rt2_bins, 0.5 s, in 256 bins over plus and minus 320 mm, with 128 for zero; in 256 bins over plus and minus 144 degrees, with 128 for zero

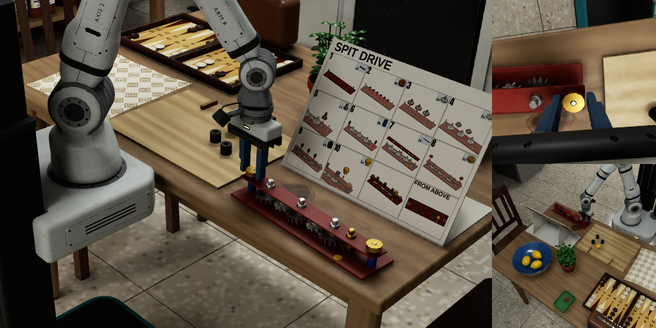R 283 -270 57, -1 0 -100, 4 100 0, 35. Base. Camera -783 -1266 920, 63 60 -50, 70 -71 3

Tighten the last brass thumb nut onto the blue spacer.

0 128 128 128 128 128 180 174 128 128 128
